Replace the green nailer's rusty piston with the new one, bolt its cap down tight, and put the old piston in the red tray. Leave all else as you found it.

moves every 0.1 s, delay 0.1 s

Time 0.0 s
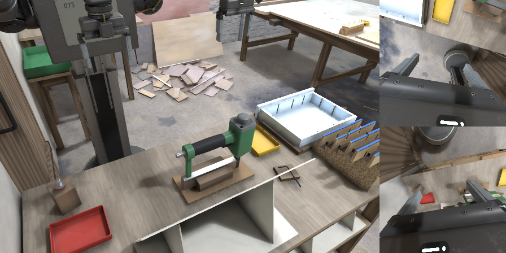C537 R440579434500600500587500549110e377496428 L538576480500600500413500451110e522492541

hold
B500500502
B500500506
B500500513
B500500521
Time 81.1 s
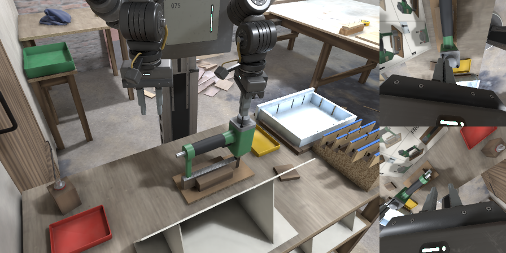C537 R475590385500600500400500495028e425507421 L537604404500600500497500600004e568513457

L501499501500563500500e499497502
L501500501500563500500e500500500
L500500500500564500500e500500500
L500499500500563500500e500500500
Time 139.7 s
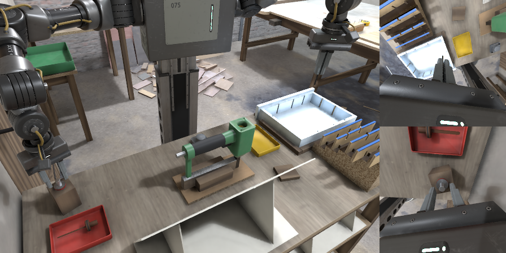C537 R404644375500600500428500431035e378552425 L602590441500600500401500512004e626507497

hold
hold
R500500500500500500466
hold
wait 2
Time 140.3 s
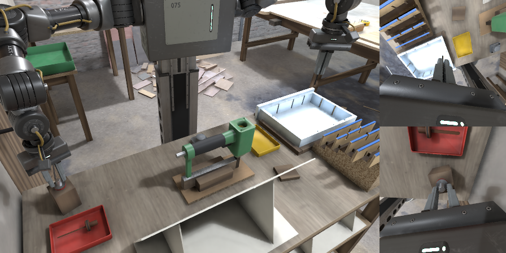C537 R404644375500600500428500431013e378552425 L602590441500600500401500512004e626507497

hold
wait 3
R500497500
R500494500
R500486500
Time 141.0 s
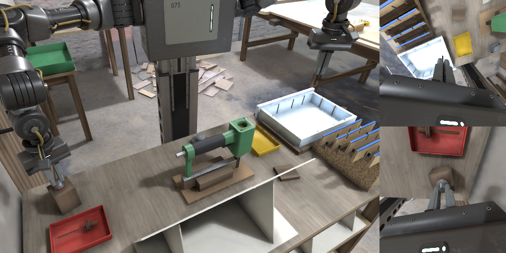C537 R404643375500600500428500431013e378551425 L602590441500600500401500512004e626507497

R501478500
R501469500
R500463501e501477503
R499460501e502471504
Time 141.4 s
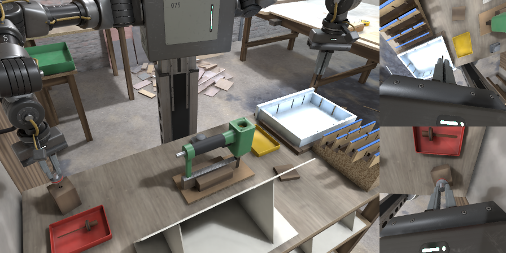C537 R404632375501600500428500431013e377545427 L602590441500600500401500512004e626507497

R499460501
R499469501
R499479500e503484502
R500490500e504486501
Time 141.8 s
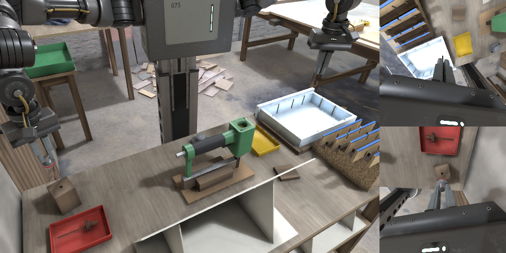C537 R404619375501600500428500431013e378537428 L602590441500600500401500512004e626507497

Re503493500
hold
hold
hold
R505497501500499500500
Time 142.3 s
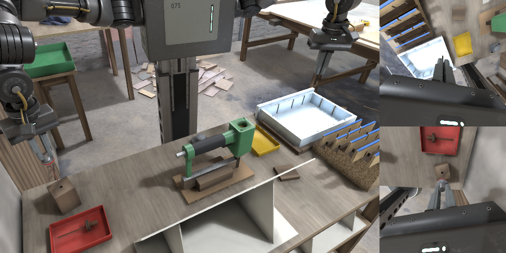C537 R404618375500600500428500431013e378535429 L602590441500600500401500512004e626507497

R512494503500497500500
R523489506500493501500
R533484510500490500500e511485497
R543478513500487500500e516477497
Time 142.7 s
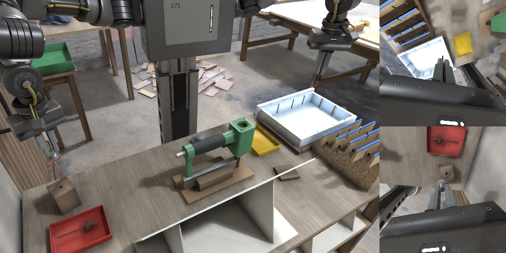C537 R412614377500600500434500425013e381532428 L602590441500600500401500513004e626507497

R550473516500485500500e521475495
R555471517500484500500e527470495
R555472516501484500500e531469496
R555472515501483499500e534472495
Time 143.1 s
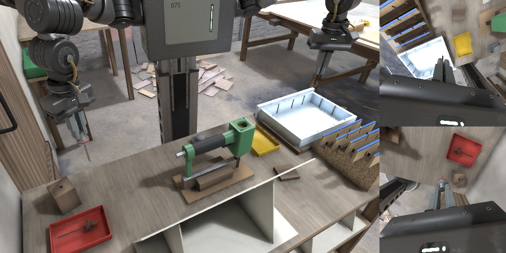C537 R433603384499600499452499412013e391520426 L602590441500600500401500512004e626507497

R556472514501483499500e535475495
R555472514500483500500e537476496
R554473515500484500500e540471501
R555476515500484500500e543473502
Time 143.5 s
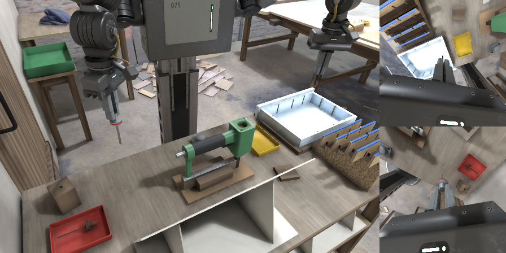C537 R455592389500600500474500403013e406509425 L602590441500600500401500512004e626507497

R556482514500484499500e543480500
R557490513501484499500e544489497
R558495513501484499500e546493497
R559499514500484500500
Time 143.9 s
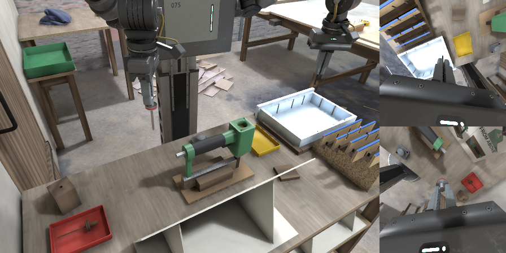C537 R478587395500600500496500400013e425503424 L602590441500600500401500512004e626507497

R559500516499484500500
R559500517500484500500
R559500517500484499500
R557502516500484499500
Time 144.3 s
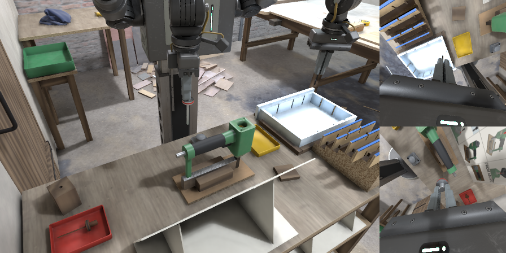C537 R503587401500600500519500402013e446503425 L602590441500600500401500512004e626507497

R556505516500484499500
R557508516500485500500
R556509515500487500500
R551508513500489500500
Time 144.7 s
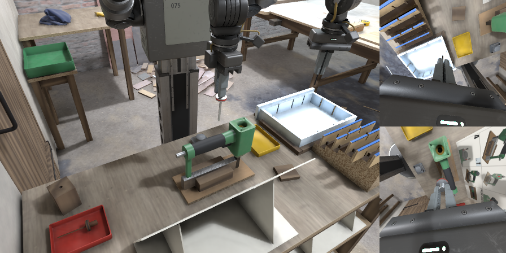C537 R526590407499600500539501408013e467506429 L602590441500600500401500513004e626507497

R543507512500492499500
R530505509499495499500
R518503505
R507501502
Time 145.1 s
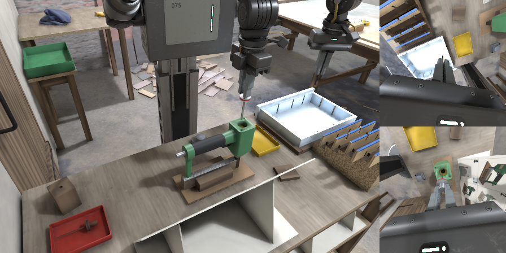C537 R539592411500600500546500411013e480509433 L602590441500600500401500512004e626507497

hold
hold
hold
R500500500
R500502500
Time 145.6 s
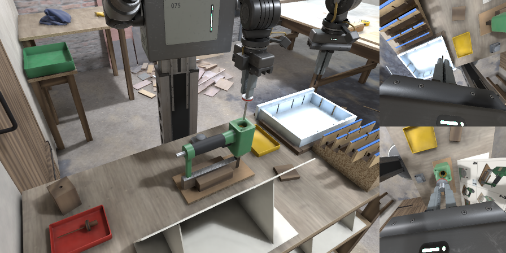C537 R540592411500600500546500411013e480509434 L602590441500600500401500513004e626507497

R499507499
R498513499
R498520499
R499522499
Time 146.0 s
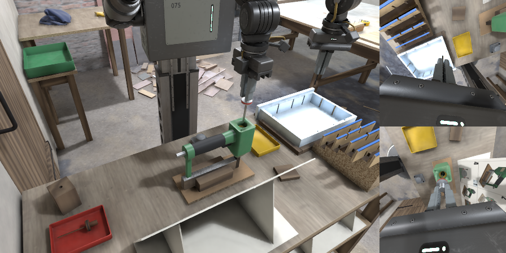C537 R539597411500600500546500411013e480512432 L602590441500600500401500512004e626507497

R499520499
R499515500
R499512500
R499509500
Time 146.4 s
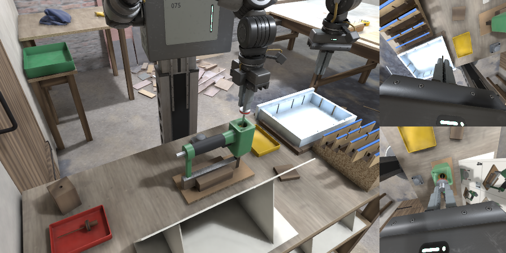C537 R539604411500600500546500411013e480516429 L602590441500600500401500512004e626507497

R499506500
R500503500
R500501500
hold
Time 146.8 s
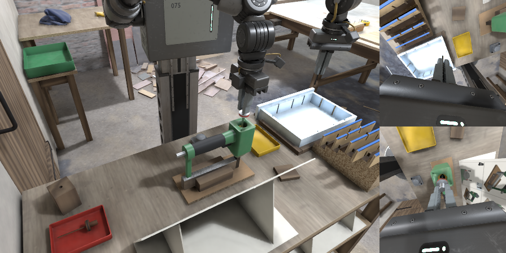C537 R539606411500600500546500411013e481517429 L602590441500600500401500512004e626507497

hold
R500504500
R499508500
R500514500
R500519500
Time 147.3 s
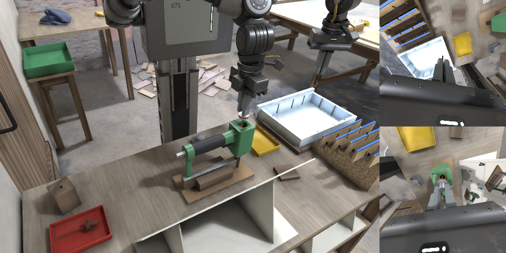C537 R539609411500600500546500411013e481519428 L602590441500600500401500512004e626507497

R501521500
R501519501
R501514501
R500510501
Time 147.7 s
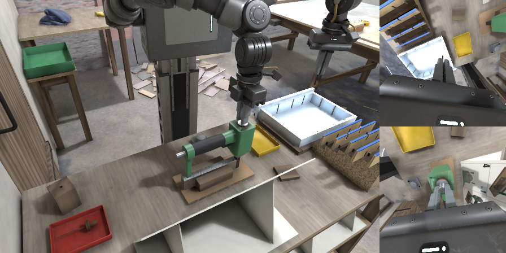C537 R539617411500600500546500411013e482524426 L602590441500600500401500513004e626507497

R500506501
R501504501
hold
hold
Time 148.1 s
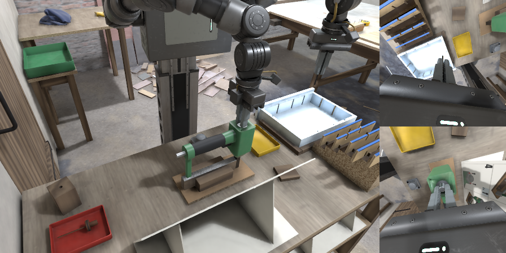C537 R539618411500600500546500411013e482525426 L602590441500600500401500513004e626507497

hold
R501500500501500500540
R501500500501500500540
R501500500500500500540
R500500501500500500536
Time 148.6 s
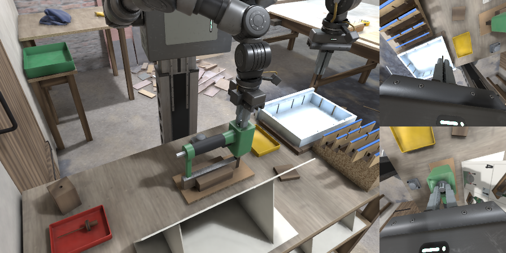C537 R539619411500600500546500411030e483525426 L602590441500600500401500512004e626507497

hold
hold
hold
hold
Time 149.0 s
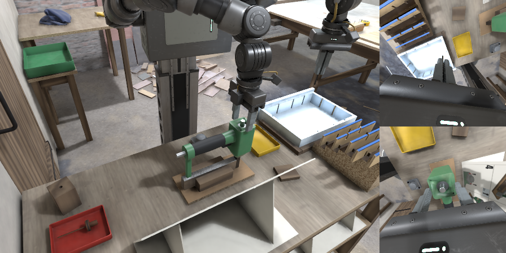C537 R539619411500600500546500411058e483525426 L602590441500600500401500512004e626507497

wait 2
R499498500
R499494500
R497488503500503499500
R493483509500507500500
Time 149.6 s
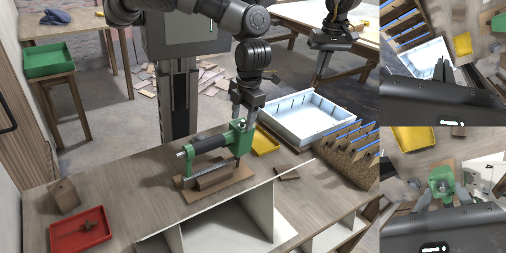C537 R539617411500600500546500411058e481523426 L602590441500600500401500512004e626507497

R486479517500514500500
R478478525500522500500
R472483531500529500500
R469494534500533500500
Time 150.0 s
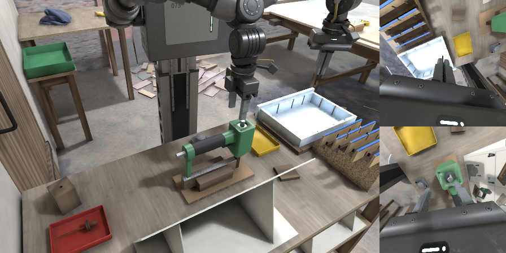C537 R533609419500600500524500403058e472518423 L602590441500600500401500512004e626507497

R470509535500536500500
R474525531501537500500
R478539527501539501500
R482550521501540501500
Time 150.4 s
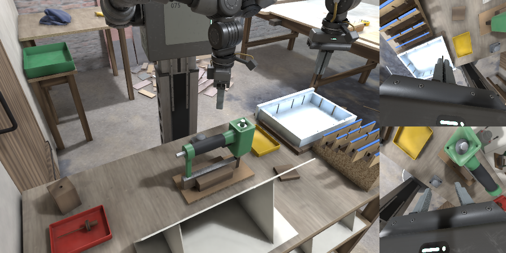C537 R521614432501600499474500403058e465525417 L602590441500600500401500512004e626507497

R484555519500539500500
R483558520500539500500e505546489
R484553520500536500500e505542492
R486546517500530500500
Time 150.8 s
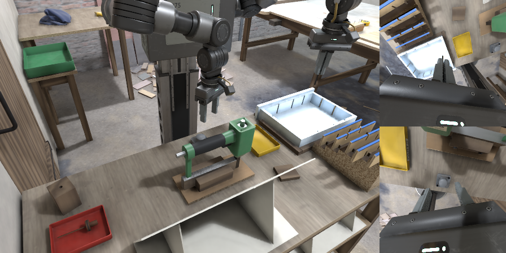C537 R515637440500600500427500432058e467543413 L602590441500600500401500512004e626507497

R490535512500521500500
R493524508500513500500
R496513505500506500500
hold
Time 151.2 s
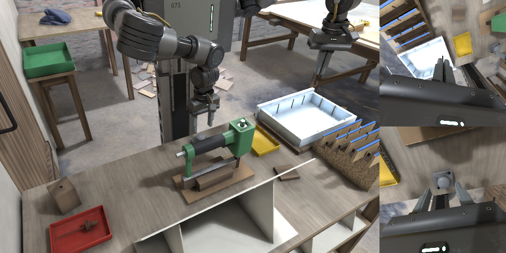C537 R511650444500600500411500454058e468553412 L602590441500600500401500512004e626507497

hold
hold
hold
R499505500
R499512500
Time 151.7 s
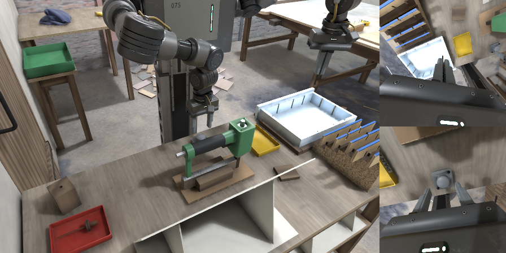C537 R511650445500600500411500454058e468554412 L602590441500600500401500512004e626507497

R499519500
R499523500
R499523500
R499519500
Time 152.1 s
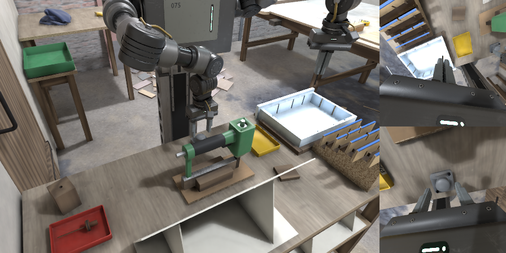C537 R510658445500600500411500454058e469561412 L602590441500600500401500513004e626507497

R499513500
R499508500
hold
hold
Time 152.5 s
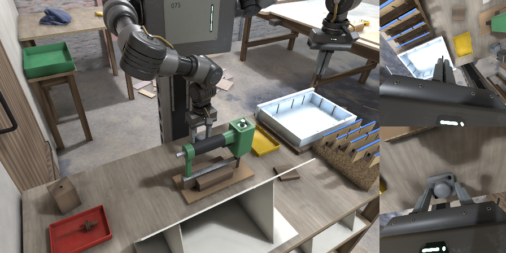C537 R510663445500600500411500454058e469564412 L602590441500600500401500512004e626507497

hold
R500500500500500500460
R500500500500500500460
R500500501500500500460
R500500501500500500460
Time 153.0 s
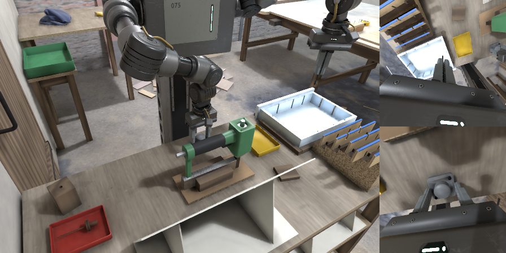C537 R510663445500600500411500454043e469564412 L602590441500600500401500512004e626507497

R500500500500500500462
hold
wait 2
R500498500
R500495500
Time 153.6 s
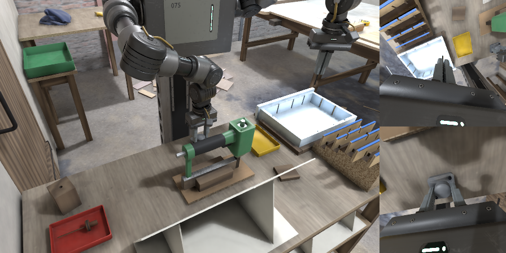C537 R510663445500600500411500454038e469564412 L602590441500600500401500512004e626507497

R500488500
R501480499
R503468497e499470499
R506459494
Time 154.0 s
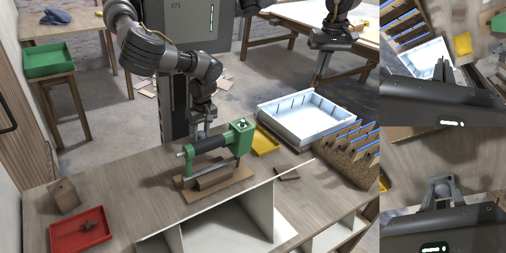C537 R510656444500600500411500454038e468558412 L602590441500600500401500513004e626506497

R510450490
R512446487
R513442484
R513443484e493453508
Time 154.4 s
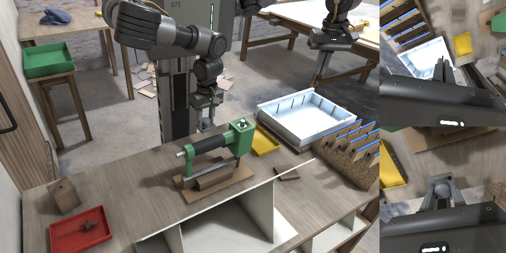C537 R515635439500600500411500454038e466541413 L602590441500600500401500512004e626506497

R514442484e495444515
R516441484e497446518
R517446483e498458516
R519454480e502470514
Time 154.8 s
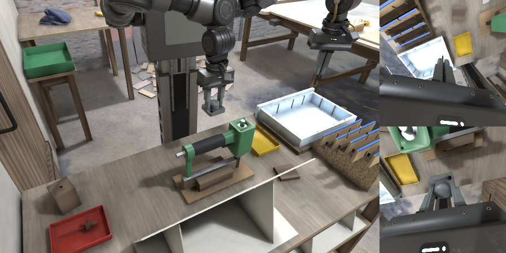C537 R521611433500600500411500454038e465521419 L602590441500600500401500512004e626507497

R522468475e509482512
R525482470e517492511
R529497467e523503509
R530506466e528510509
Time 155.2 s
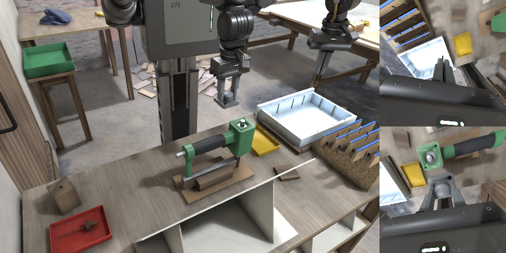C537 R531603421500600501411500454038e471517424 L602590441500600500401500513004e626507497

R526513471e526516506
R519516478e521516504
R511515487e512513501
R504513494e506510499
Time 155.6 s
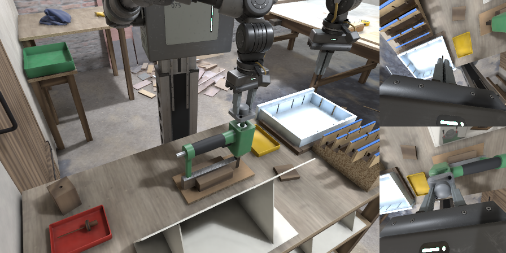C537 R540608412500600500411500454038e481522426 L602590441500600500401500512004e626507497

R500510498e501506498
R499507500e500503499
hold
hold
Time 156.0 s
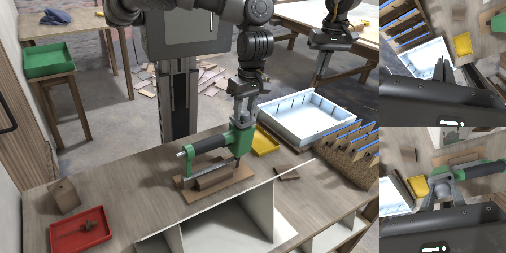C537 R540612411500600500411500454038e481524425 L602590441500600500401500512004e626507497

hold
R501500500
R502502500
R502503500
R501503501
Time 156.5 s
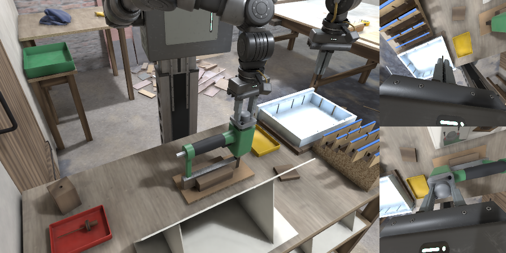C537 R540612411500600500411500454038e482525425 L602590441500600500401500512004e626507497

R500503501500501499500
R499503501
R499501500500500500500
R499501500
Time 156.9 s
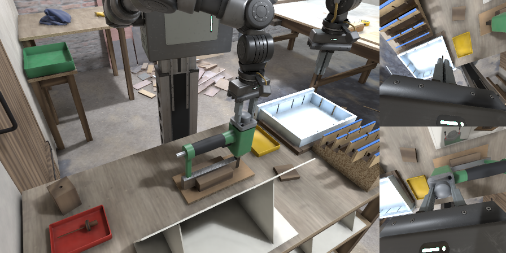C537 R540613411501600500411501455038e482526425 L602590441500600500401500512004e626507497

hold
hold
hold
R500499500
hold
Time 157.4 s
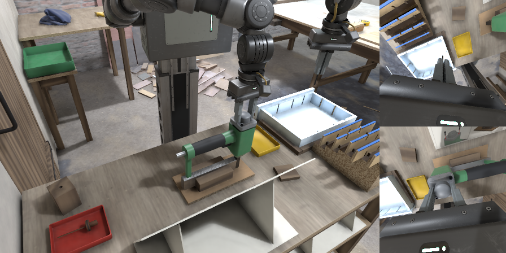C537 R540613411500600500411500454038e482526425 L602590441500600500401500512004e626507497

hold
hold
R500500500500500500514
R499500500500500500509
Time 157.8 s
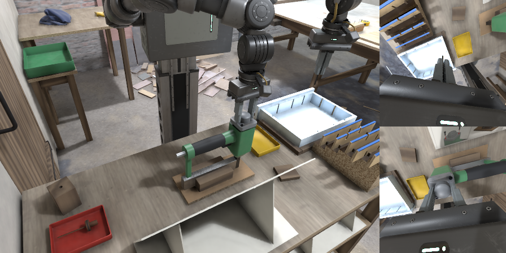C537 R540613411500600500411500454038e482526425 L602590441500600500401500512004e626507497

hold
R500500500
hold
hold
hold
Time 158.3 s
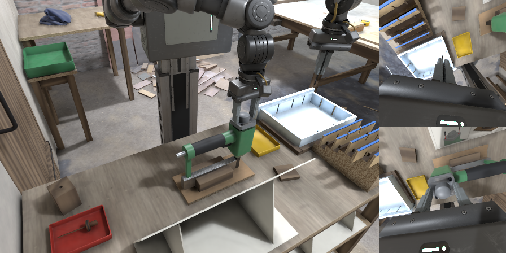C537 R540613411500600500411500454052e482526425 L602590441500600500401500512004e626507497

hold
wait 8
R499501501
R499502501
R499503501
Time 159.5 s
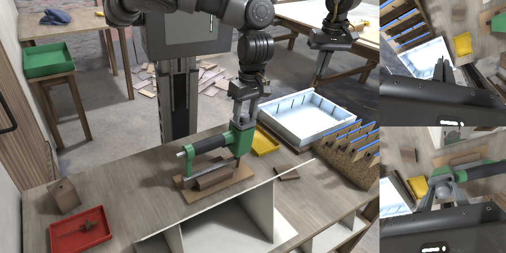C537 R540614411500600500411500454047e482526425 L602590441500600500401500512004e626507497

R499502500
R499502500
hold
R500501500
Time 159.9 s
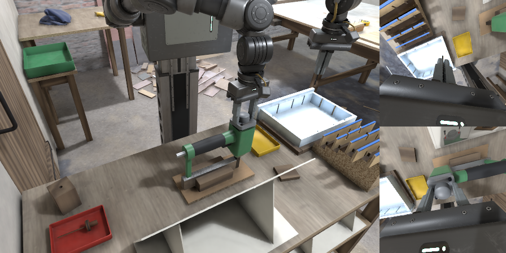C537 R540614411500600500411500454047e482526424 L602590441500600500401500512004e626507497

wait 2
R500501500500500500460
R500501500500500500460
R500501500500500500460
R500501500500500500460
hold
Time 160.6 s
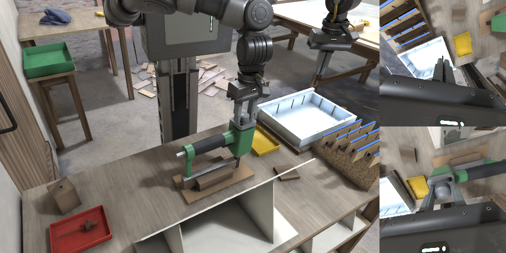C537 R540614411500600500411500454038e482526424 L602590441500600500401500512004e626507497

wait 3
R500501500500500500514
R500501500500500500508
hold
hold
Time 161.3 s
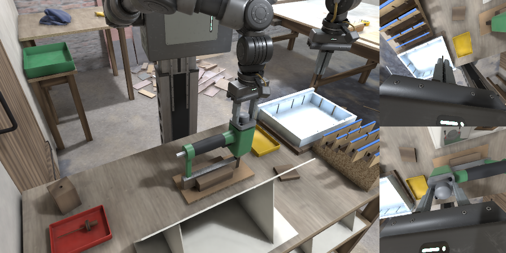C537 R540614411500600500411500454050e482526425 L602590441500600500401500512004e626507497

hold
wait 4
R500500499
R500499499
hold
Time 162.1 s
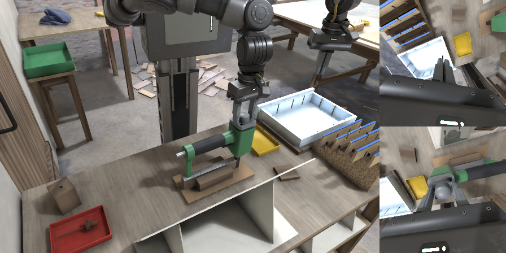C537 R540614411500600500411500454046e482526425 L602590441500600500401500512004e626507497

R500498500
hold
hold
hold
